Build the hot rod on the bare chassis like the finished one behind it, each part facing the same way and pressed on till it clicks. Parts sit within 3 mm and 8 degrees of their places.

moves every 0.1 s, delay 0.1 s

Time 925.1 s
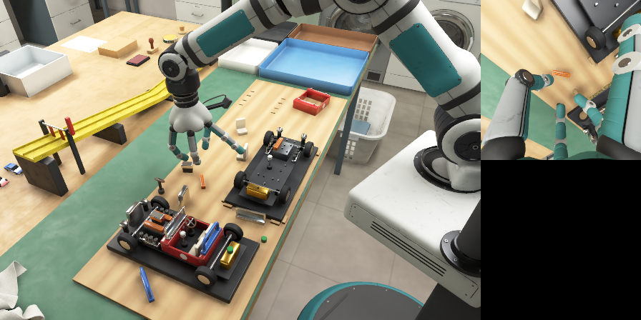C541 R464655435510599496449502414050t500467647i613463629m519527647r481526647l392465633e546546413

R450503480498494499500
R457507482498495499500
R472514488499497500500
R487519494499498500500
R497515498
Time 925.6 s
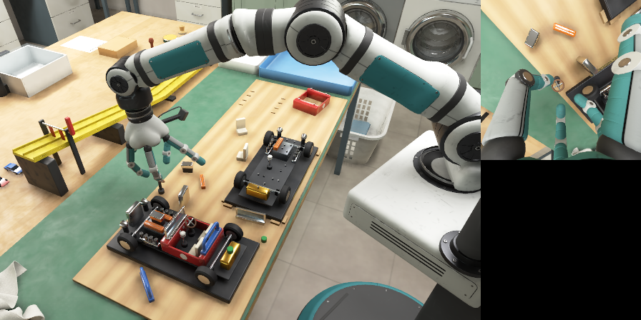C541 R445660427513599495456501410050t500467647i613463629m519527647r481526647l392465633e533564411

R500508500500500501500
R501502500
R502501500
hold
hold
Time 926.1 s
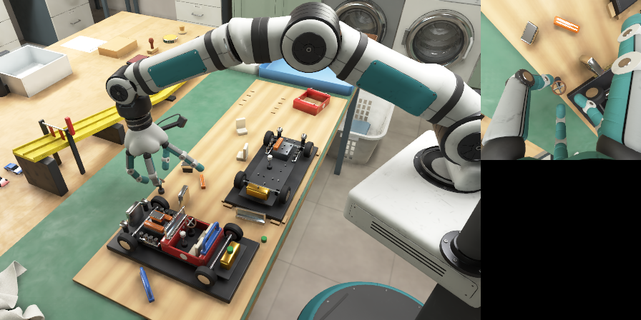C541 R445664427513599494456501410050t500467647i613463629m519527647r481526647l392465633e531567411

hold
R501505500500498500500t500504500m498497500r503497500
R501511500500496500500t500506500m497495500r503495500
R501516500m497495500r504495500
R501517500500498501500t500506500m496495500r503495500
R502516500t500505500m496495500r504495500
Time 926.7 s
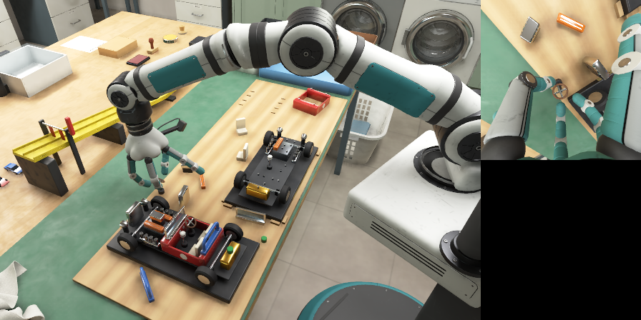C541 R444669427513599495460501408039t500473647i613463629m517522647r484522647l392465633e529570411

R502513500t500505500m496495500r504495500
R502508500t500506500m496495500r504495500
R501503500t500505500m496495500r504495500
Rt500506499m496495499r504495499
Rt500506499m496495499r504495499
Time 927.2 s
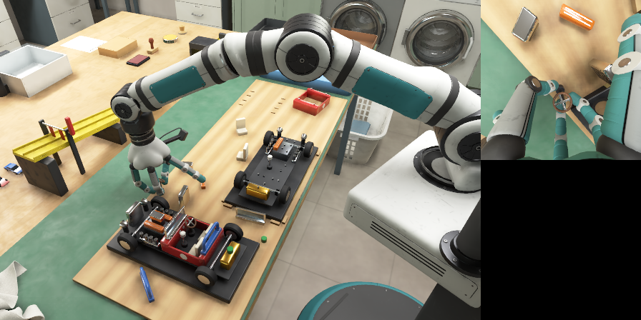C541 R444675427513599495461500408022t500481647i613463629m511515647r489515647l392465633e529572411

Rt500505500m496495500r504495500
Rt500504500m497496500r503496500
Rt500504501m497496500r503495500
Rt500505500m496495499r504495499
Rt500505500m496495500r504494501
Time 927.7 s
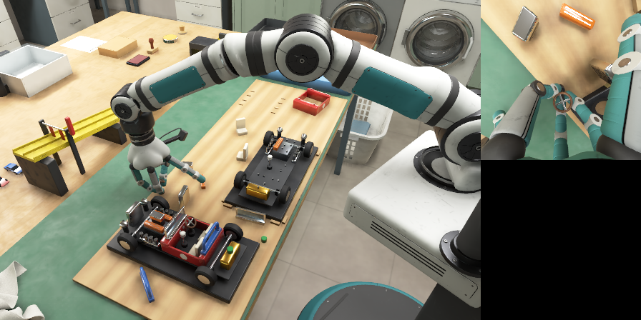C541 R444675427513599495461500408007t500489647i613463629m507509647r493509647l392465633e529572411

Rt500503498m498497498r504495499
Rt500509494i497501503m495493494r505493494l498499498
Rt500515490i494502505m492489490r508489489l501500501
Rm492490492l504501503
Rt500513492i494502505l505502504
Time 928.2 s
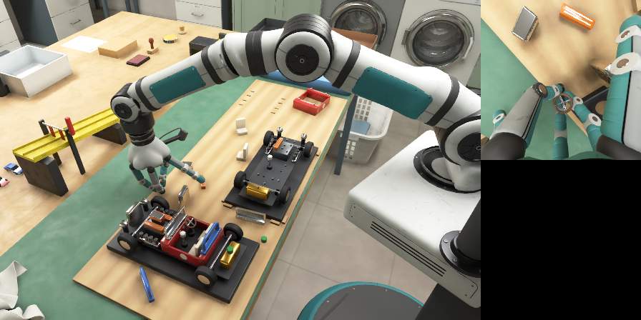C541 R444675427513599495461500408003t500490646i610464631m506508647r495507647l392465634e529572411

Ri494502505l505502504
Rt500513492i494502505l506502504
Ri494502504m492489492
R502498499t500514491i494502504r508489491
Ri494502504l504501503
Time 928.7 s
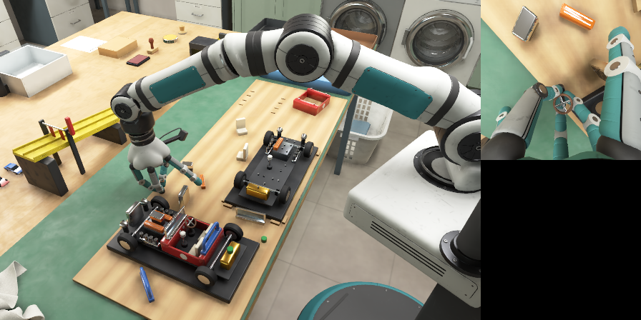C541 R444675427513599495461500408003t500491646i600467639m506508646r495507647l401468640e529572411

Ri494502504r509488491l505502503
R501499500t500514491i495502503m492488491l503501502
Rl500500499
R502495500l501500500
R502488500i498501501
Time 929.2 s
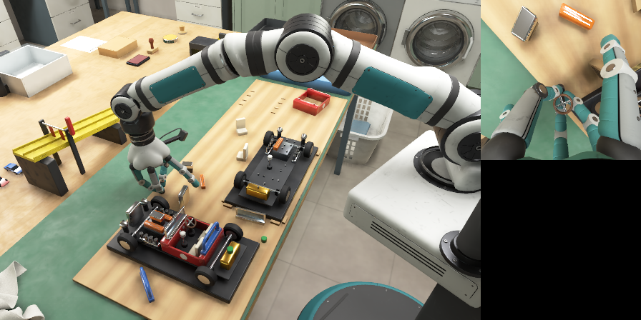C541 R444675427513599495461500408002t500491646i593470644m506508646r495507647l405469642e529572411

R502479500500501500500l504501502
R503471500
R508465501501506500500
R514460501503514500500i499500500l503501501
R525464502504523500500
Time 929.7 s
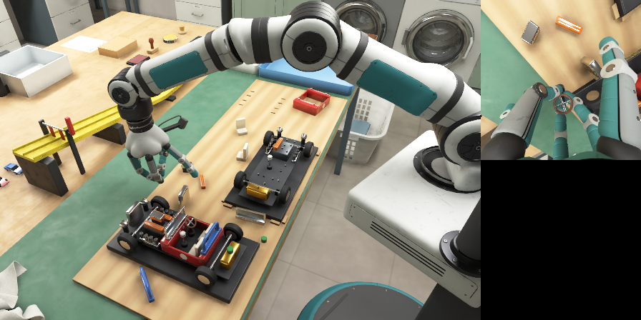C541 R446661427512599495454501411002t500491646i592470644m506508646r495507647l408470644e534561410

R535476503505533501500i498501500
R542487505506540502500
R544494506506543502500
R543498505505543502500
R542499505504543502500
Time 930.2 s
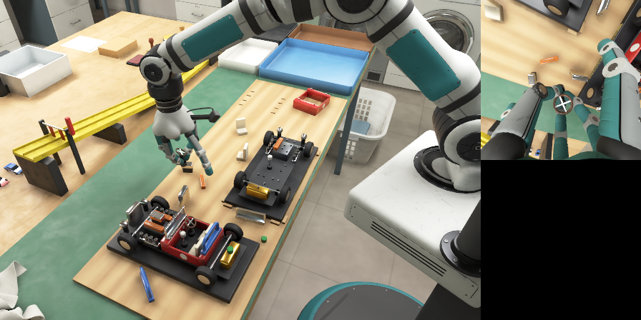C541 R463652429507600498412506453002t500491646i589471645m506508646r495507647l411471645e548543409

R543499505504543502500
R544499506504543503500
R544499506503543503500
R544499506503544504500
R543499505502544504500
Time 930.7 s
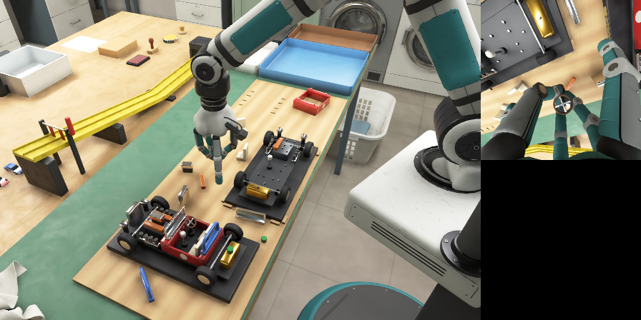C541 R488652433501600502408500539002t500491646i589471645m506508646r495507647l411471645e568528407

R543499505501543505500
R544499505501543505500
R544499505501543505500
R543499505500543505500
R542499505499542506500
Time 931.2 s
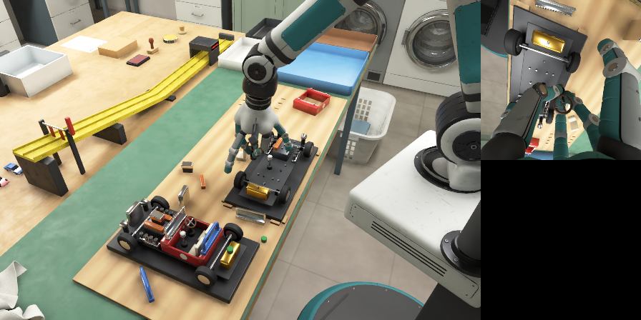C541 R511652436494600506466492594002t500491646i589471645m506508646r495507647l411471645e586520404

R537504505499537506500
R530512504499529504500
R519519502500519502500
R508522501500509501500
R503520501
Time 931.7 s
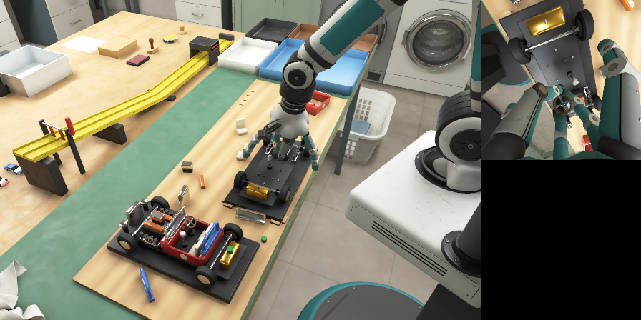C541 R526658438490599509520493598002t500491646i589471645m506508646r495507647l411471645e590519404

R502513501
R501506500
R501501500
hold
hold
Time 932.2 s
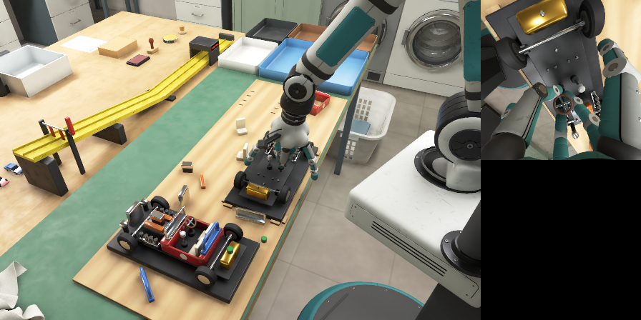C541 R526664438490599509520493598002t500491646i589471645m506508646r495507647l411471645e587520405

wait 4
R501500500
hold
hold
Ri500500501m491488491r509487490
hold
hold
R501502501501500499500
R501504501501500498500
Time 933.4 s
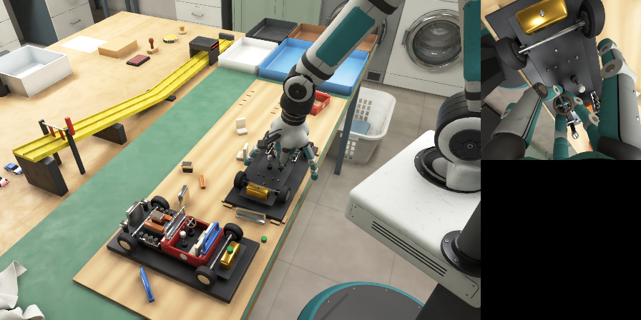C541 R526664439491599509520493598002t500491646i589471645m506508646r495507647l411471645e586520406

R501505500
R501505500
R501506500
R501505500
R501503500
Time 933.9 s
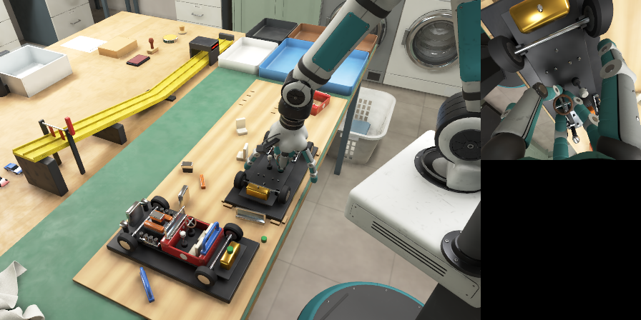C541 R526667439492599510520492598002t500491646i589471645m506508646r494507647l411471645e584521407

R501503500
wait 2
R501502500t500507496m496494496r505493495
R501501500t500499500m500499500r500499500
Rm500501500r500501500
R501501500m500501500r500501500
Rt500499500m501501500r499501500
Rr499501500
Rt500494500i502499499m503504499r496504500l498500499
Rt500489500i512496493m505506499r493509499l489496494
Rt500485500i516495490m506509500r491513499l484495491
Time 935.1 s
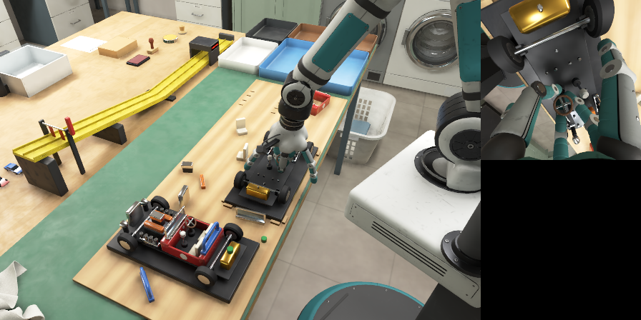C541 R526667439492599510520492598011t500486646i590471645m508511646r492510646l410471644e583522407

Rt500491501i517494488m505507501r494509501l485495490
R501498500t500499501i512496491m502502501r499502501l488496491
R501492500t500500501i508497493m502503500r499501501l491497493
R501485500t500498500i505498496m502503500r499501500
R502475501i503499497l497499497
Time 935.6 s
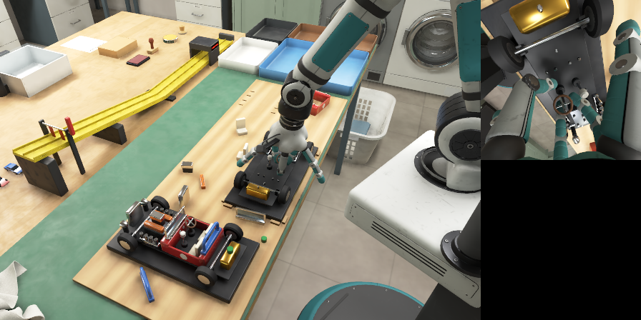C541 R526666439492599510520492598030t500477647i609464632m513518647r486519647l390464632e584521406

R501467502
R497463509500498500500m501501500l498499498
R492465519499495499500i503499497l496499496
R486478534498492497500i504499496l496499497
R480492546498489497500
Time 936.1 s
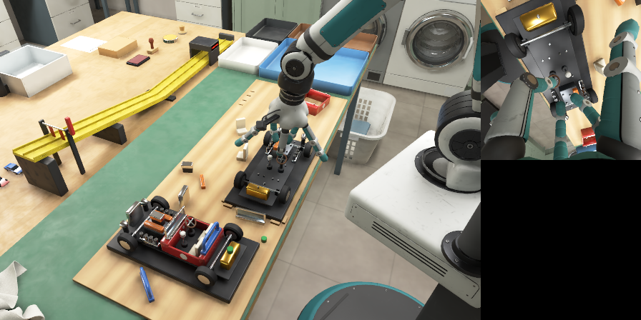C541 R523648444492599509515493599036t500474647i610464632m515521647r485521647l388464630e593519404

R477500553498488497500l499500499
R477500554499487497500
R477500553499487498500
R477499552499488498500
R477498552499488498500
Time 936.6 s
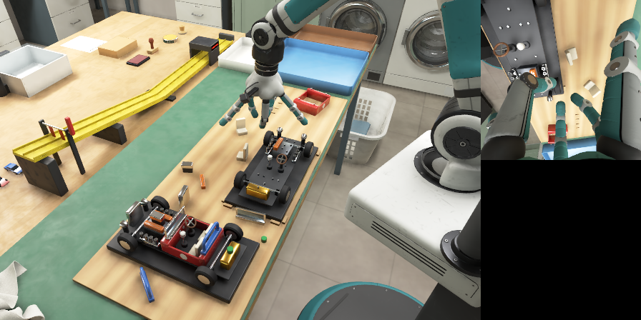C541 R510648472497600503491496600036t500474647i609465632m515521647r485521647l387464629e577527421

R478499552498487498500
R480506547498488498500
R483514540499491499500
R489520525500494500500
R496523510
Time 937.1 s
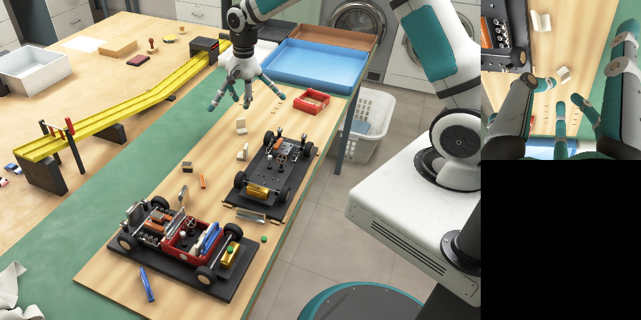C541 R500651495500600499472501596036t500474647i609465632m515521647r485521647l387464629e566539435

R500517502
R502509500
R502503500
hold
hold
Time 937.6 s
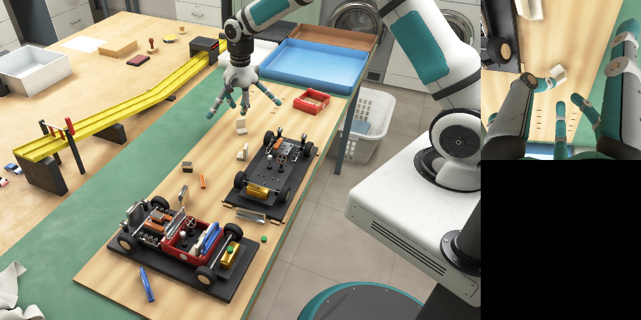C541 R498659498500600500470500595036t500474647i609465632m515521647r485521647l387464629e563544438

hold
hold
R502506499500499500500t500503500i503499497m498497500r502498500
R502513499t500505500m497496500r503496500
R501517499500499500500t500505500m497496500r503496500
R501517499t500505500m497496500r503496500
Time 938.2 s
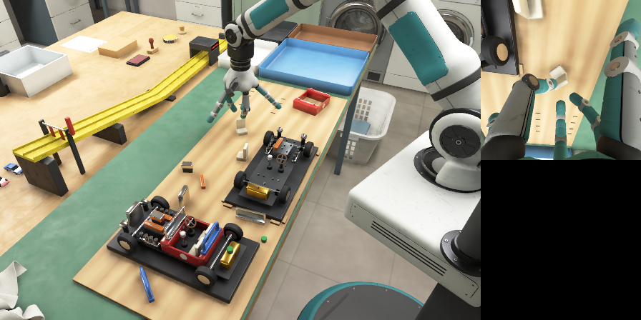C541 R498664498500600500469500595028t500478647i609465632m513518647r487518647l387464629e561546439

R501515499t500505500m497496500r503496500
R502513500t500505500m497496500r503496500
R502508500t500505500m497495500r503496500
R501504500t500505500m497495500r503495500
Rt500505500m497495500r504495500
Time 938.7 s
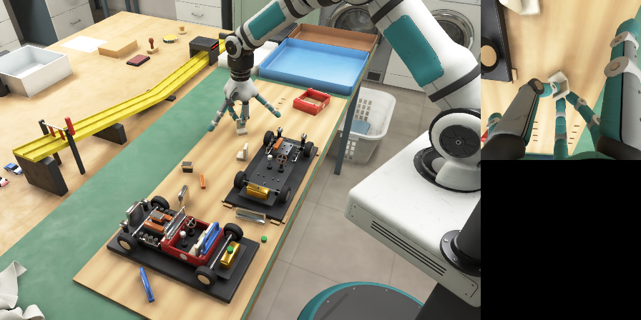C541 R498670498500600500469500595014t500486647i609465632m509512647r491512647l387464629e560548441

Rt500505500m496495500r504495500
Rm496495499r504495499
Rt500505497m497496497r503496497l501500501
Rt500513491i501500499m493491492r507490492l504501504
Rt500520486i498501502m489486488r511485488l506502505
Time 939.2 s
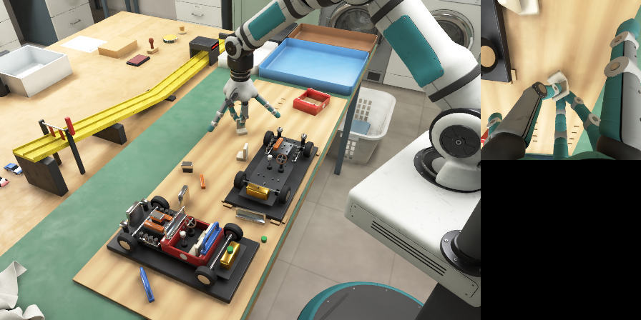C541 R498670498500600500469500595007t500488647i609465633m507509647r493509647l388464630e559548441

R501498499t500521485i495501504m489484487r512484487l506502505
R501493499t500520486i494502504l506502505
R501486500i495502504l506502505
R502477499500499500500i494502504r511484488l506502505
R502470498500497500500i494502504l506502504
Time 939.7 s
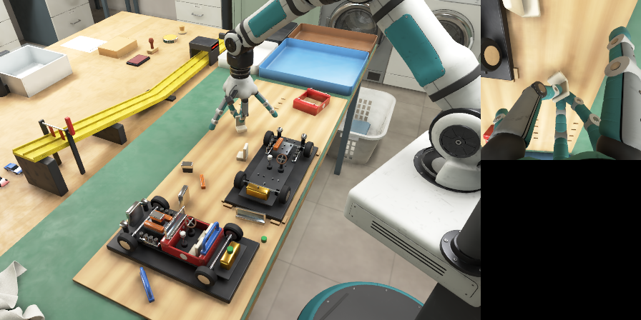C541 R498666498500600500469500595005t500490646i603467638m506509646r494509646l396466637e560547440

R503464492500492500500
R505462485500485500500i496501503l503501502
R507468476500475500500i496501502l505501503
R507479468499466500500i498500501
R507489463499462500500i501500499l503501502
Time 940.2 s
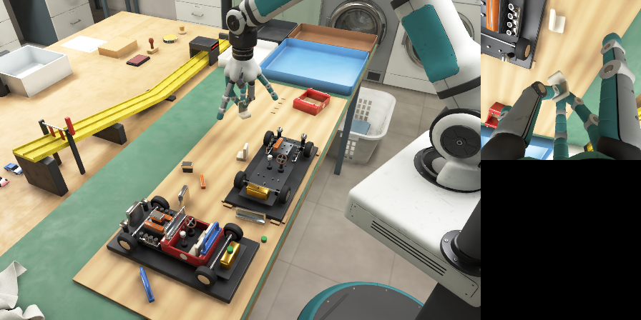C541 R500649487500600500436500577005t500490646i594469643m506509646r494509646l404469642e568535430

R508496462500461499500i499500500r510484488l502501501
R508499461500460499500
R508499461499460500500
R508498461499460500500i497501502l501500500
R507498461499460500500i497501502l502500501
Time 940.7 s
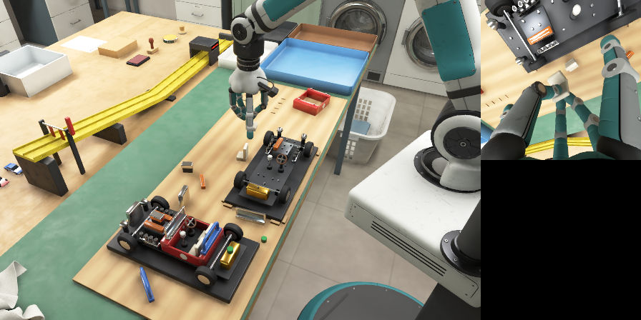C541 R504648466501600500401500513005t500490646i593470643m506509646r494509646l407470643e574528419

R508499461499460500500
R508499462499460500500i499500500l502501501
R508499462500460500500
R508499461500460500500
R508499462499461500500i499501500l501500500
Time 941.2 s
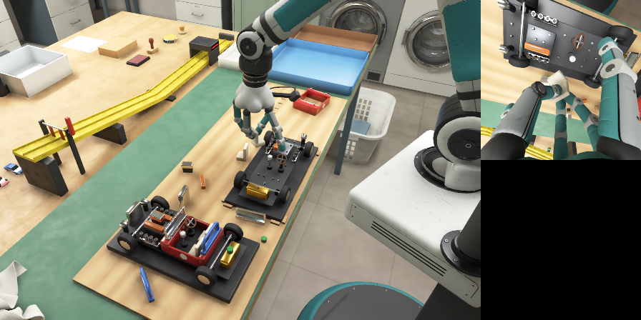C541 R508648445501600501419501441005t500490646i591470645m506509646r494509646l409471645e580523409

R508501464499463499500
R507509471499470500500m491484489l502500500
R505518479499479500500
R503522490500489500500
R501521497
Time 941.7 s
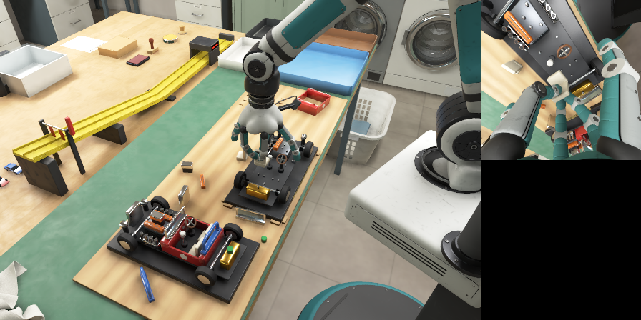C541 R511654432501600501456501410005t500490646i589471645m506509646r494509646l412471645e580522406

R501515500
R502509500
hold
hold
hold
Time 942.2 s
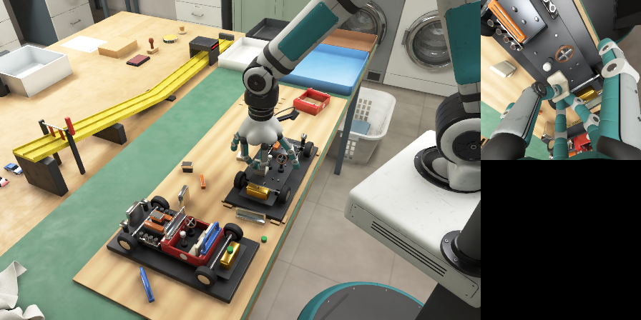C541 R511659432501600500456501410005t500490646i589471645m506509646r494509646l412471645e577524407

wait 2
R501502500499500500500
R502504500
R502505500499500501500
R502506500
R502506500
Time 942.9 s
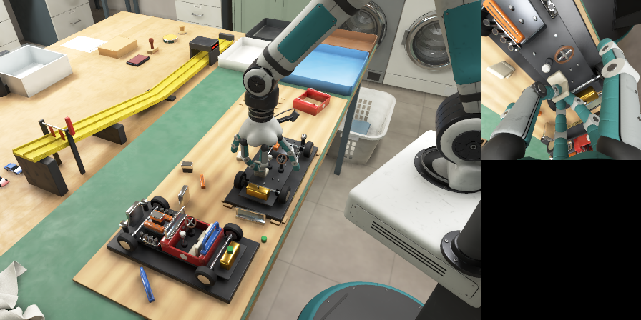C541 R511661432501600499456499410005t500490646i589471645m506509646r494509646l412471645e575524408

R502504500
R502503500t500519487m491484488r509483487
R502503500
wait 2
R502502500t500510494m496492495r505491495
R502501500t500500501m500499500r500500501
Rt500499500m500501500r500501500
R502501500
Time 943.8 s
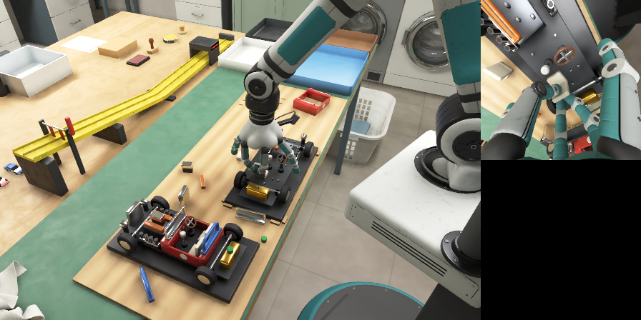C541 R511662432500600499456499410008t500488647i589471645m507510647r493510647l412471645e575525408

Rt500500499m500500499r500500499
Rt500499499i502499499m501501499r499501499l498500499
R501499500i503499499l497499499
R501493500t500496500m503503500r497503500
R501485501t500492500i511496493m505506500r494507500l488496493
R501477503500503500500t500489501i513496492m506508501r494509501l484495490
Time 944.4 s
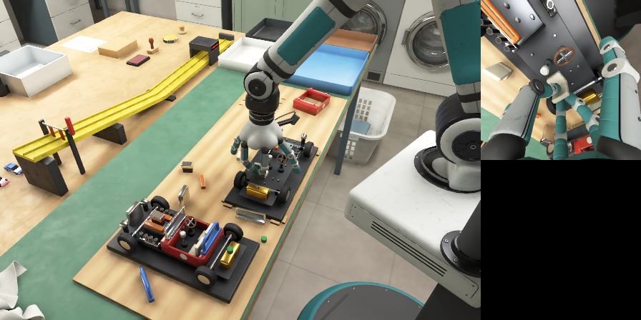C541 R511661432500600499456499410014t500485646i592470644m509512646r491512646l408470644e577524407

R499474507499509500500t500491501i513496492m506508501r495508501l484495490
R496481517498522500500i511497492l488496491
R494493528497534500500i508497493r498502500l493498494
R492499534496540499500t500499500
R491500534496542498500l496499496
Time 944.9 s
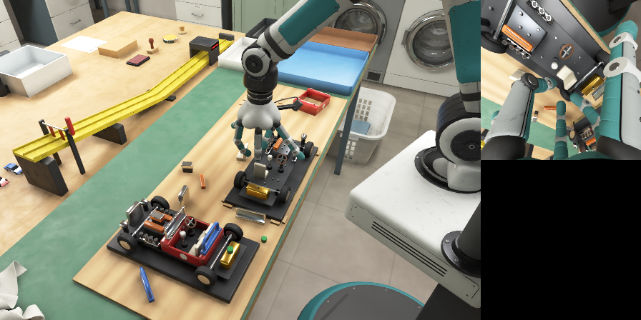C541 R509653441500600496425497433035t500475647i608465634m515521647r485521647l391464633e578524411

R492499534496542498500l496499496
R492499533496541498500
R493500531496538498500
R494501528496535498500
R496508520497525498500
